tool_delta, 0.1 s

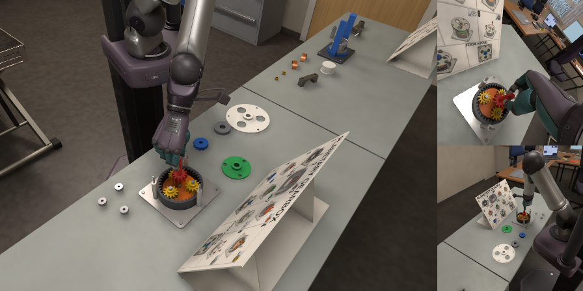R -64 612 534, 1 100 1, -27 1 -96, 3, tips 15 34 124, 16 60 125, 7 45 63, -10 42 56, -22 41 51. Base. Camera 1518, 5 71 70, 100 -7 0

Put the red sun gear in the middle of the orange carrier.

R500501516500501500497t501512496i502489496m500500500r500500501l500500500 B500500500
